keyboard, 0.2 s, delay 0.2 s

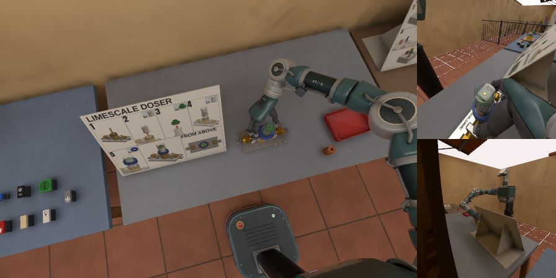R 204 756 244, 27 84 -47, -86 -1 -51, 73, tips 15 2 124, 24 91 126, 6 91 125, -10 40 66, -22 40 59. Base. Camera 832, -1 96 27, 100 1 0

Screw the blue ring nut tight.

> q3
